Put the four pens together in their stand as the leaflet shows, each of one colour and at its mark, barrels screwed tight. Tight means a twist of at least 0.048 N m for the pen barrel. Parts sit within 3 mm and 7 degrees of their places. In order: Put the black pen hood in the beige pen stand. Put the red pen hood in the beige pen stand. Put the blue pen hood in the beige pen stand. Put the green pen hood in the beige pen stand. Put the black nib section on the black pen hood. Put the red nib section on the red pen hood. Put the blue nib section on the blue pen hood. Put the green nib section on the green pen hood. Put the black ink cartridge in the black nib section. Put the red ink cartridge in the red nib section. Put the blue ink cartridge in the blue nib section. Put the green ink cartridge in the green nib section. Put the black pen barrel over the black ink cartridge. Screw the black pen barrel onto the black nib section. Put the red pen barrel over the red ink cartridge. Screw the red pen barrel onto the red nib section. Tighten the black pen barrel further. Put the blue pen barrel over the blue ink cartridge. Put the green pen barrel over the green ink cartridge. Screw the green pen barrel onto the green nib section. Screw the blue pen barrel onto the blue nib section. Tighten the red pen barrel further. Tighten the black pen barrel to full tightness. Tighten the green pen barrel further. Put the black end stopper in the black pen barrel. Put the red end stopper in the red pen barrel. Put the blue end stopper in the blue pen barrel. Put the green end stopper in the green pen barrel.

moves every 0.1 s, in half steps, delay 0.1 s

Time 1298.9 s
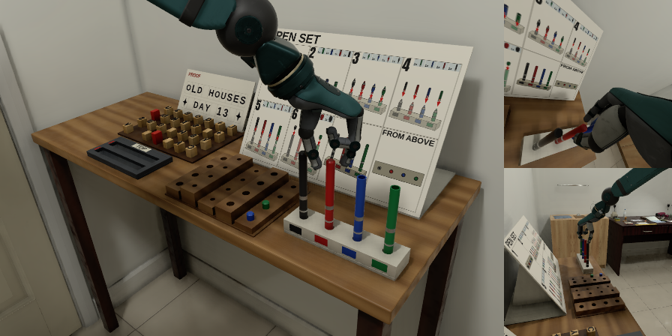C529 R526574391500600500600500510015t516526625i515568625m507544570e421479377

hold
hold
Rm500500502
Rm500500502
hold
Rm500500502
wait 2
R500496500
R500490500
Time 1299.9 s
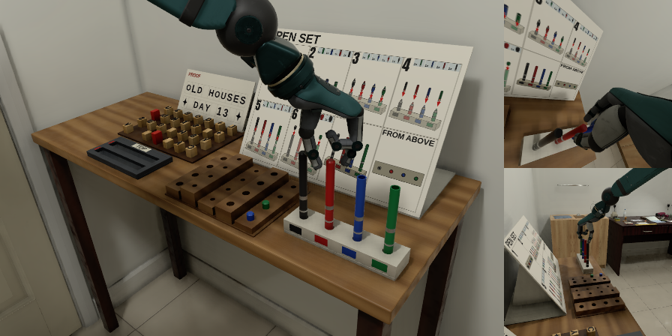C529 R526574391500600500600500510015t516526625i515568625m507544574e421479377

R500484500
R500478500
R490472503
R478468509500498500500t500498500i500501500
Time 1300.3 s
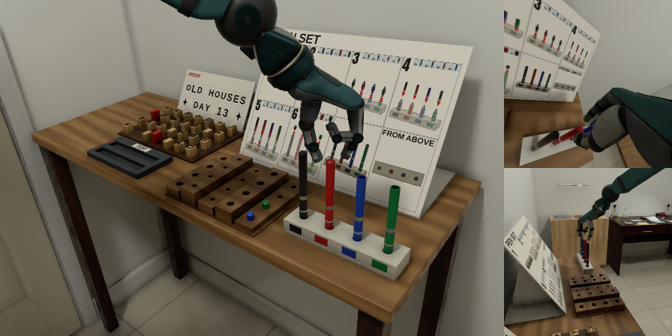C529 R526570391500600500600500510015t516526625i515568625m507544574e420478377

R459470516500496500500
R441476520498494501500i500501500
R424490526498494501500
R415506530501492502500
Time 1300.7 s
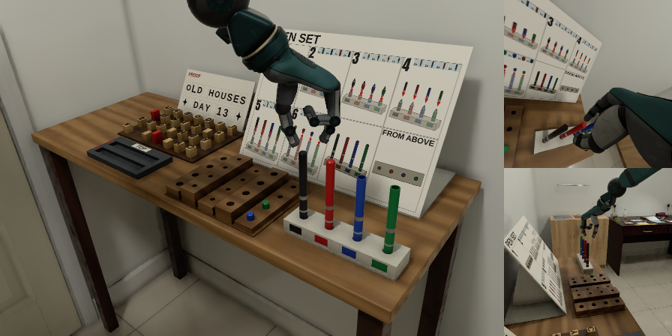C529 R517565394501600500599499513017t515524625i515569625m507544574e412472377

R418530533501492502500
R425554532501492502500
R438574528501492502500
R452584521500494500500
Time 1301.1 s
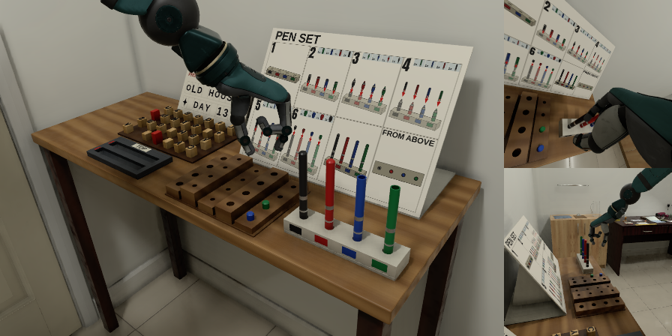C529 R499575401500600500598500519017t515524625i515569625m507544574e404467379

R469586515500496500500
R483580511
R493568508
R495554504
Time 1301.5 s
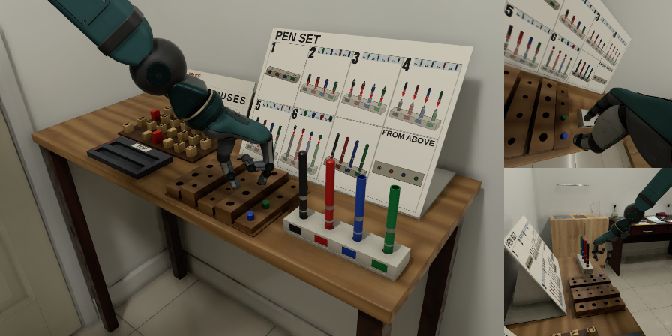C529 R495590403500600500598500521017t515524625i515569625m507544574e409470381

R497540504500500500500
R499526503
R501514502
hold
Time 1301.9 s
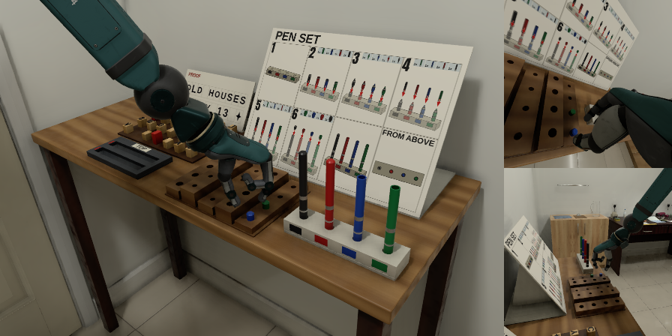C529 R494597404500600500598500521017t515524625i515569625m507544574e414474382

hold
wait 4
R500504500t500504500i500498500
R499510498t500508499i500494499m500500498
R499516498t500504499i500498499m499500500
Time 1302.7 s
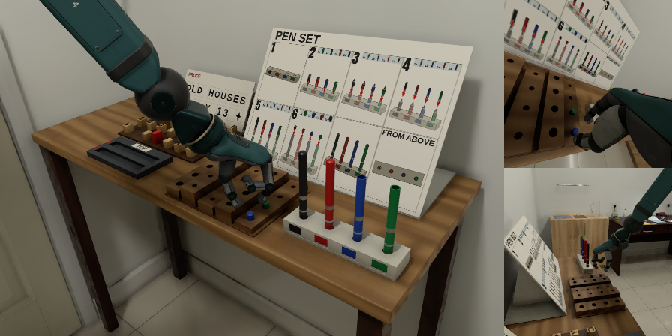C529 R494598404500600500598500521015t516526625i515568625m507544574e415475382

R499518498t500499500i500501500
R500518500m500500501
R500516500
R500514500
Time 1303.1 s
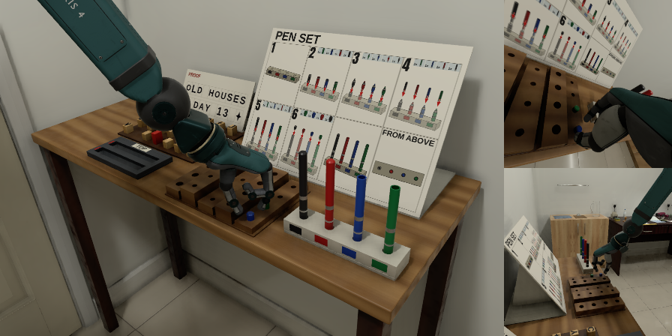C529 R494602404500600500598500521014t515527624i516567625m506544574e417477383

R500512500
R499508498
R499506498
hold
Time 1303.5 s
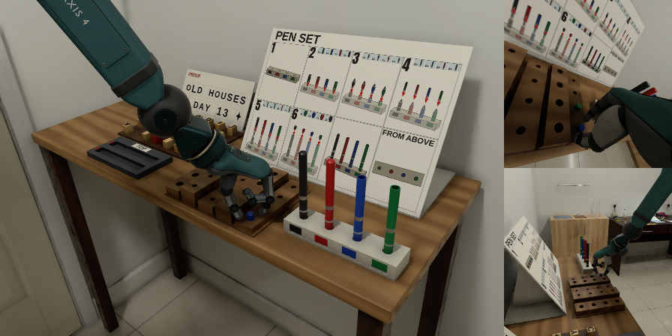C529 R494604403500600500598500521014t515527624i516567625m506544574e418478383

R500502500
R500502500
hold
hold
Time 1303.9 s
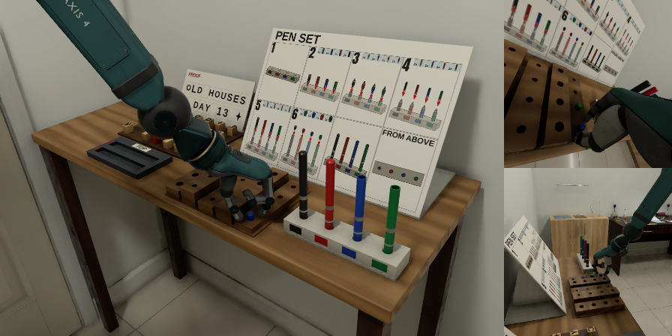C529 R494604403500600500598500521014t515527624i516567625m506544574e419478383

hold
hold
R499500503
R497500504
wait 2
Rt500506500i500497500
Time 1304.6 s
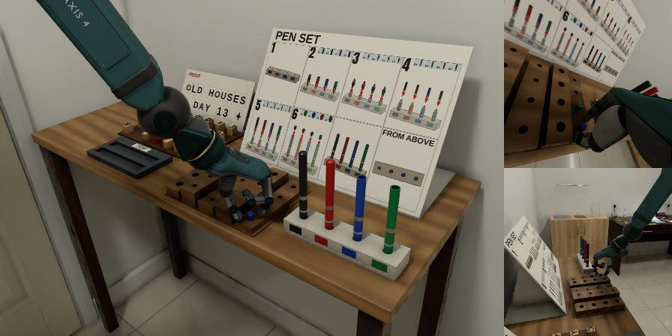C529 R494604404500600500598500521014t515527624i516567625m506544574e419478383

hold
Ri500497500
Rt500504500i500497500
Rt500504500i500497500
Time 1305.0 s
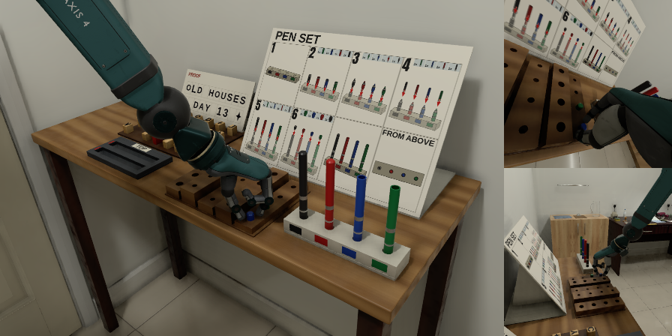C529 R494604404500600500598500521007t516532624i516565625m506544574e419478383

Rt500504500i500496500
Rt500504500i500496500
Ri500496500
Rt500504499i500497499
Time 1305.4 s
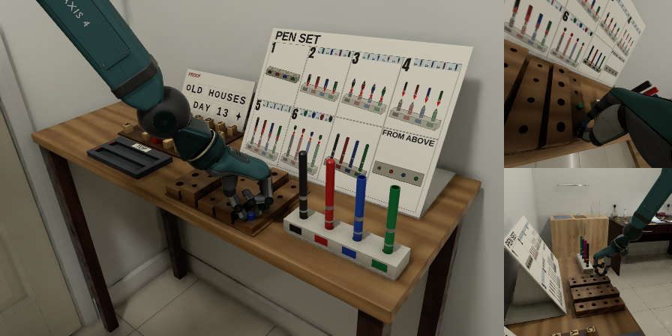C529 R494604404500600500598500521002t516536625i516561626m506544574e419478383

Rt500509496i501493497m500500497
Rt501513495i502489496
Rm500500497
Ri502489496m500500497
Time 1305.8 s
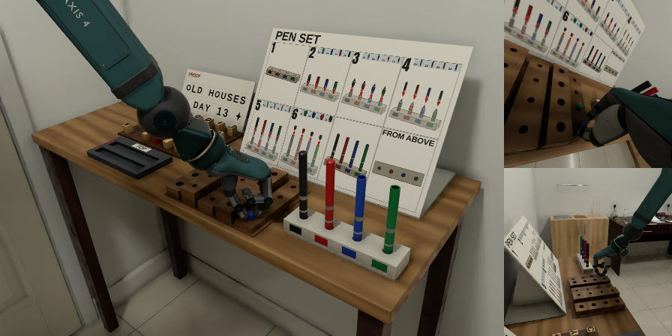C529 R494604404500600500598500521000t515537624i516561625m507544571e419478383

Rm500500497
Rm500500497
hold
Rm500500497
hold
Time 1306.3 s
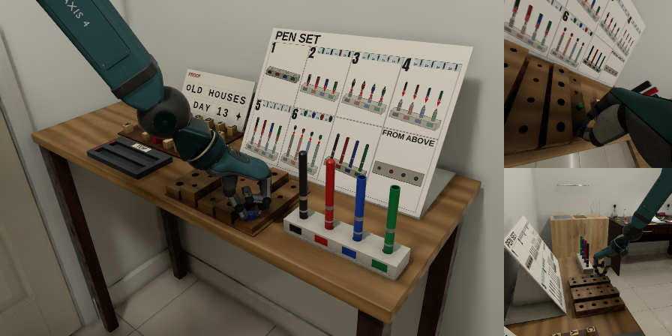C529 R494604404500600500598500521000t515537624i516560625m507544568e419478383

R501498502
R501494502m500500497
R500490500
R498488501
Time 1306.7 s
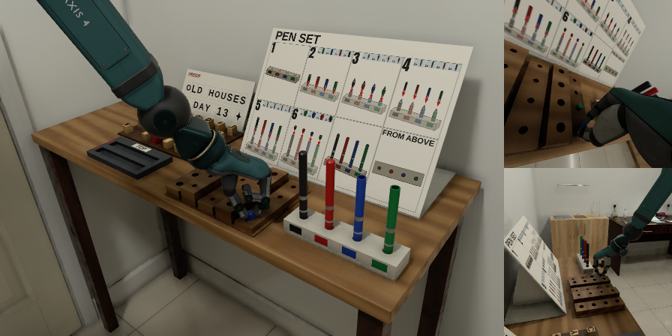C529 R494604404500600500598500521000t515537624i516560625m507544565e418478383

R500482500
R500474500
R500464500
R500456500
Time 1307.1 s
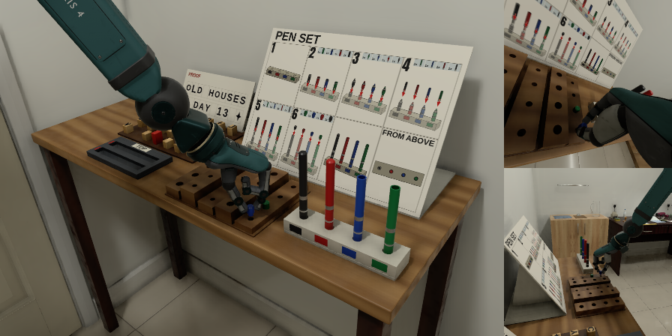C529 R494600404500600500598500521000t515537624i516560625m507544563e416476383

R504444498
R507432496
R513420494
R520414490498502501500
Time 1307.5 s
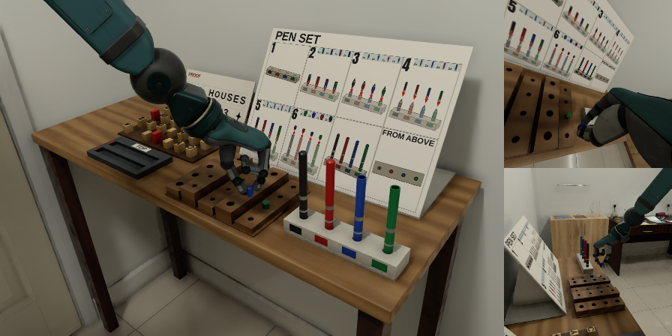C529 R494589404500600500598500521000t515537624i516560625m507544563e409471381

R528416484501504502500
R537420480501506502500
R549434474500508500500
R564448467500508500500
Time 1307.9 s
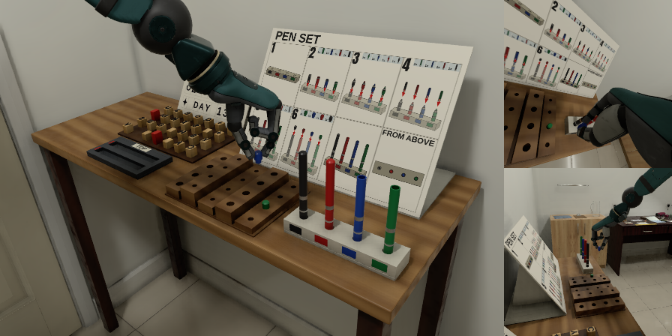C529 R500572401500600500598500518000t515537624i516560625m507544563e403466379

R576472459500508500500
R581488456500510500500
R583498455499510498500
R582498458499508498500
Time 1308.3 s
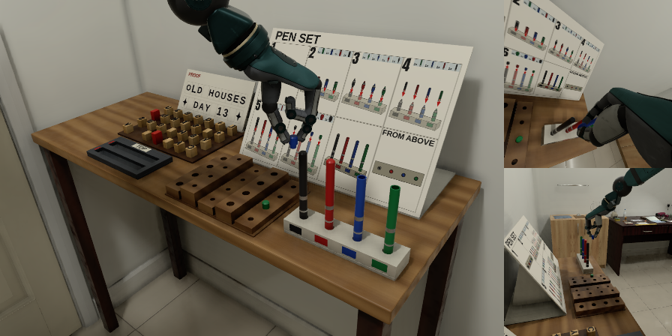C529 R514565393499600500599501512000t515537624i516560625m507544563e409470377

R573500462499506498500
R561504466499506498500
R549510472499506498500
R536516478t503512496m500501499
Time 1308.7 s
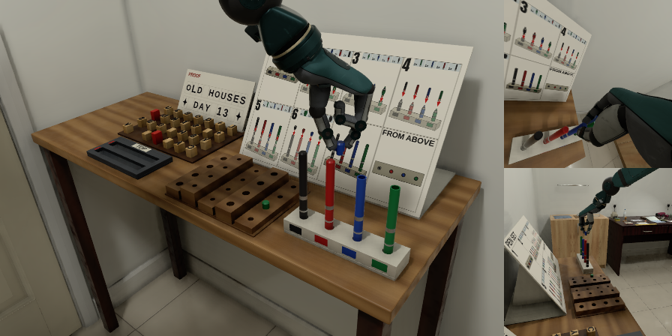C529 R530565386499600500600501507000t515537624i516560625m507544563e420478375

R523518487
R514516491499502498500
hold
R501504497
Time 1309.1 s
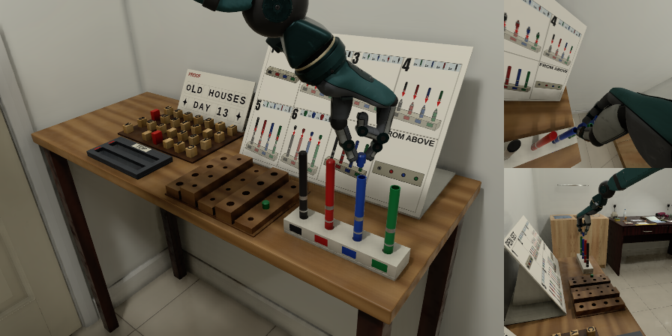C529 R535568383500600500600500505000t516537624i516560625m507545562e425483374

hold
hold
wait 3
R501502502
R501504502
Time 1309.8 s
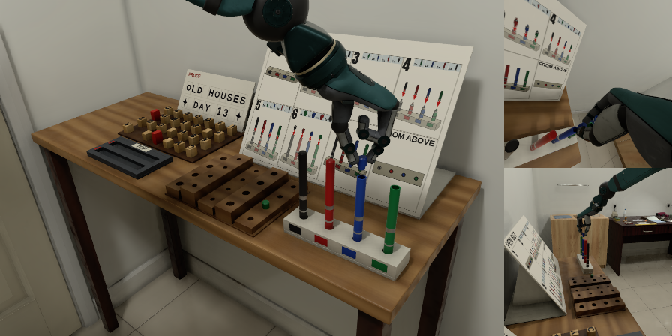C529 R535569383500600500600500505000t516537624i516560625m507545562e425483374

R501508502500500500500
R500508500
R500510500
R500510500
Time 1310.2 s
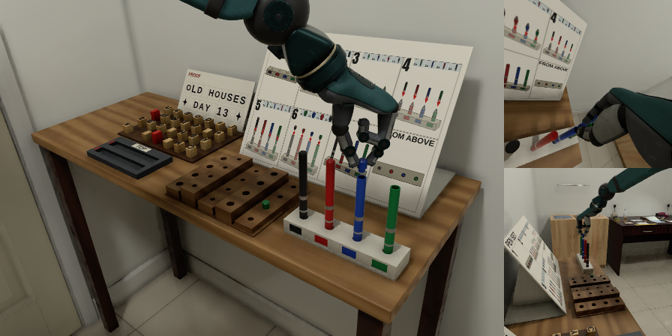C529 R536570383500600500600500505000t516537624i516560625m507545562e425484374

R500508500
R500506500
R500504500
hold
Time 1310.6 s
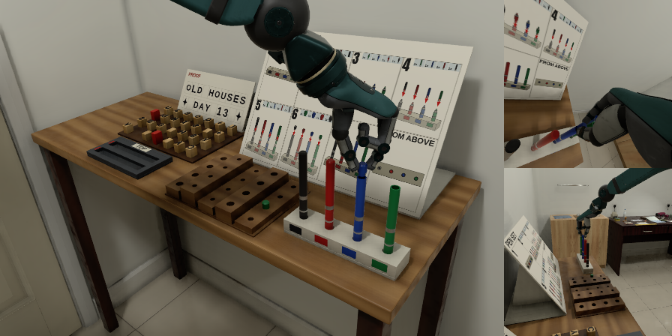C529 R536571383500600500600500505000t516537624i516560625m507545562e426484374

hold
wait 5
R500502500
R500504500
R500506500
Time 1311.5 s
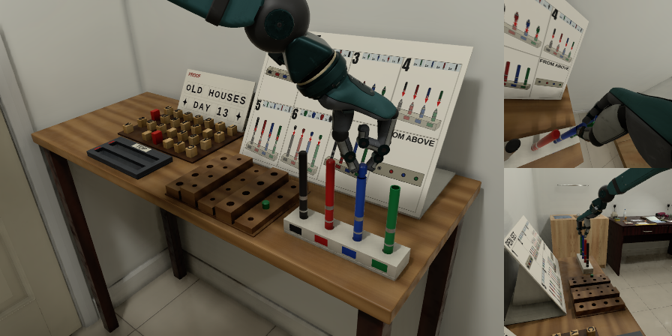C529 R536572383500600500600500505000t516537624i516560625m507545562e426484374

R500504500
R500504500
hold
R500504500
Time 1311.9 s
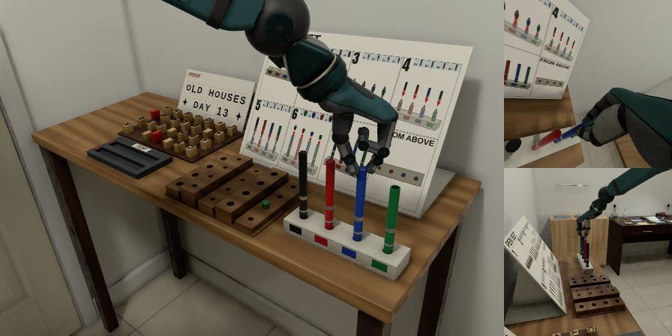C529 R536573383500600500600500505000t516537624i516560625m507545562e426485374

hold
R500504500
hold
R500504500
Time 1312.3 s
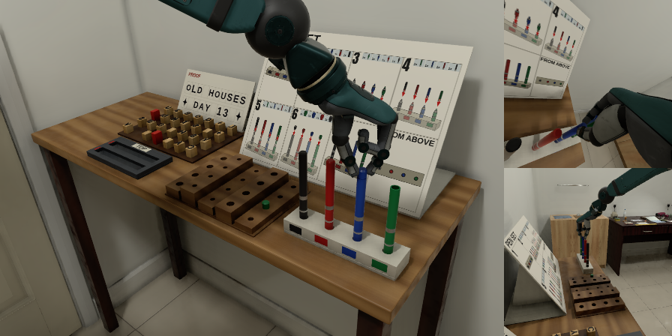C529 R536574383500600500600500505000t516537624i516560625m507545562e426485374

R500504500
R500506500t501512496
R500506500
R500506500
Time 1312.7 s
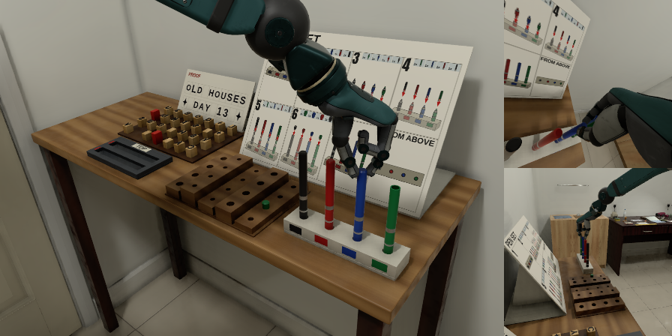C529 R536574383500600500600500505000t516537624i516560624m507545562e427485374

R500508500
R500500500
hold
hold
hold
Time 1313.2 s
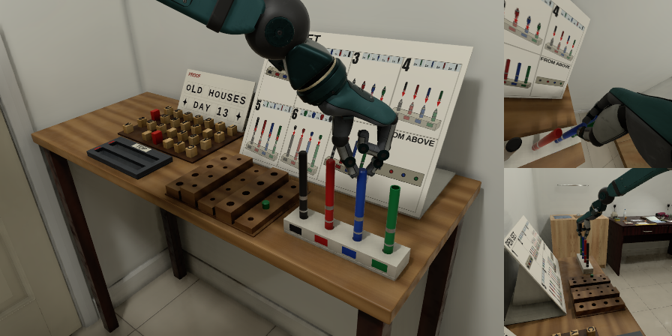C529 R536574383500600500600500505000t516537624i516560624m507545562e426485374

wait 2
R500500500
R501498502
R501494502
R500492500
hold
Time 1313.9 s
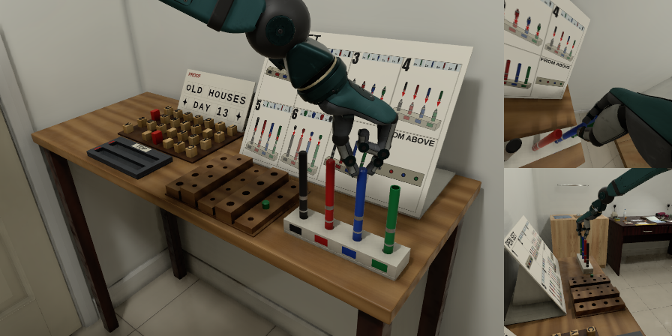C529 R536573383500600500600500505000t516537624i516560624m507545562e426485374

hold
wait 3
R500502500
R500504500
R500504500
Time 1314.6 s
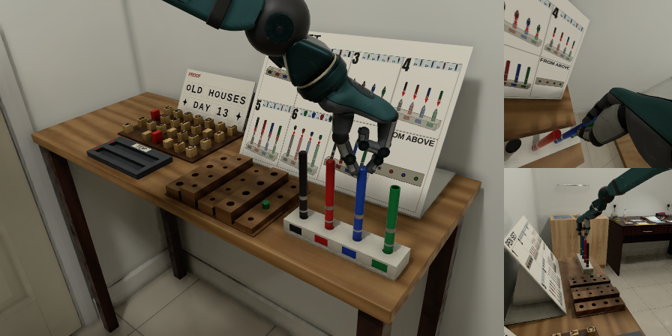C529 R536573383500600500600500505000t516537624i516560624m507545562e426485374

R500504500t501509497i501492498
Rt500503499i500497499
Rt500499500i500501500
Rt500497500i500503500
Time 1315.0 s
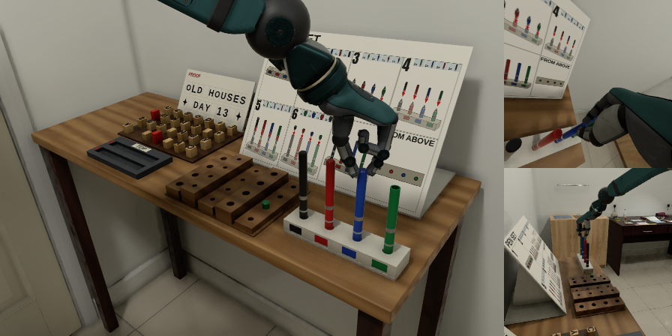C529 R536574383500600500600500505002t516536624i516561625m507545562e426485374

Rt500495500i500505500
Rt500490500i500507500m500499505
Rt500492500i500504500m500499506
Ri500501500m500500506
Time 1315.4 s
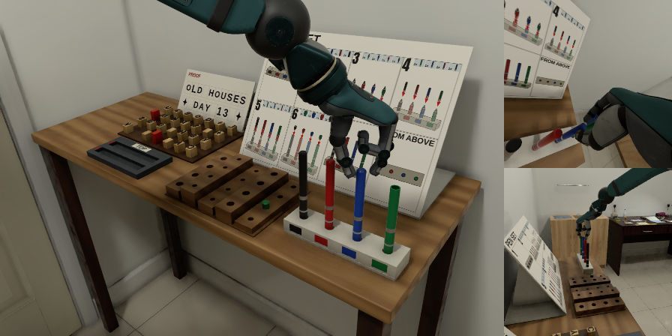C529 R536574383500600500600500505013t516528624i516568625m507544566e426485374

Rm499500506
Rm499500505
Ri499500501m500500502
Rm500500502
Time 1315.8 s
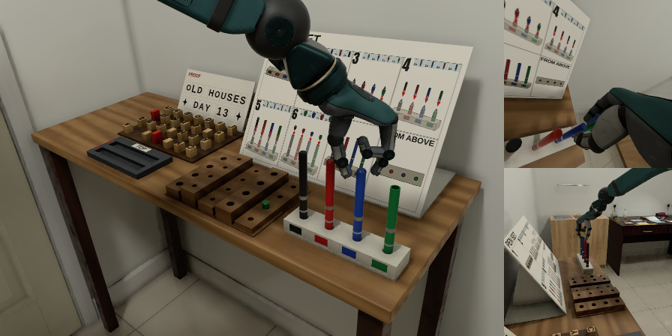C529 R536574383500600500600500505015t515526624i515568625m506544572e426485374

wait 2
Rm500500501
hold
R500494500
R500490500
R500482500
R498478501
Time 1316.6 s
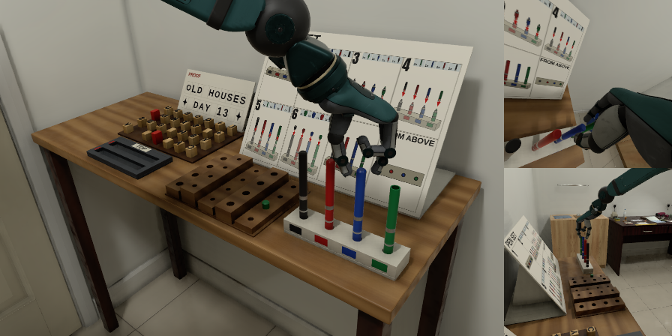C529 R536573383500600500600500505015t515526624i515568626m506544574e426485374

R494472505
R485470514500498500500t500498501i500501500
R467472529500496500500
R450480540500492500500
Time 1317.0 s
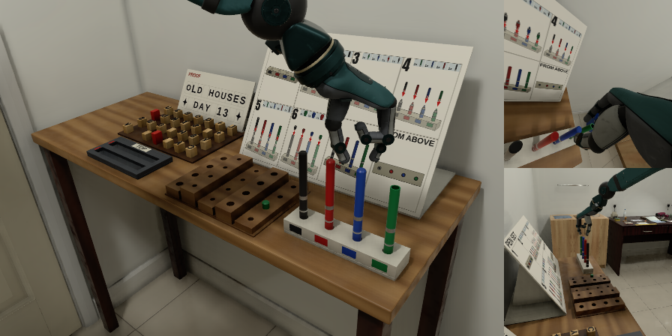C529 R534567384500600500600500505015t515526624i515568626m506544574e424482374

R438488550500490500500
R431496558499488503500
R425502565499486503500
R421508567501486502500
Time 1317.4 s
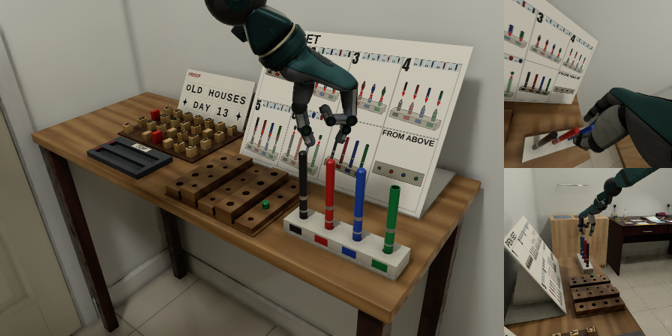C529 R522565394500600500599500512017t515524625i515569626m506544574e415474377

R424528564500488500500
R433550559501488502500
R449576547501490502500
R467588534500492500500
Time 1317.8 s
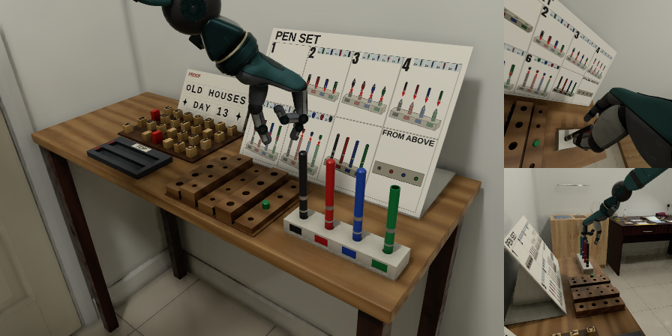C529 R507570406500600500598500522017t515524625i515569626m506544574e407469381

R479588521
R488578512
R493566508
R493556504
